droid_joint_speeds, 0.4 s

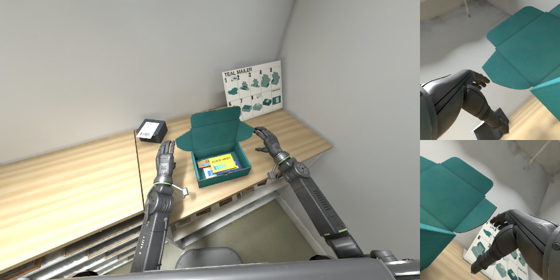R joints -4 33 -4 102 140 -19 -105, 543 -234 973, 78 42 -47, 41 22 88, 81, tips 13 -10 103, 18 89 104, 3 89 105, -11 90 102, -23 88 86. L joints -19 -3 -10 120 -61 -6 54, 488 130 971, 88 -3 -47, -47 2 -88, 81, tips 12 10 103, 18 -90 104, 3 -89 105, -11 -90 102, -23 -86 87. Torso joints 776. Base. Head -3 48. Camera 130 -6 1444, 67 -3 -74, -5 -100 0

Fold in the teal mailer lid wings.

[-0.02, -0.01, -0.01, 0.04, -0.02, 0.07, -0.01, 0.00, 0.000, 0.000, 0.000, 0.000, 0.000, 0.000, 0.000, 0.000, 0.000, 0.000, 0.000, 0.000, 0.000, 0.000, 0.000, 0.15, 0.54, -0.40, -0.01, -0.68, -0.61, 0.98, 0.00, 0.000, 0.000, 0.000, 0.000, 0.000, 0.000, 0.000, 0.000, 0.000, 0.000, 0.000, 0.000, 0.000, 0.000, 0.000, 0.000, 0.000, 0.000, 0.000, 0.00, 0.00]
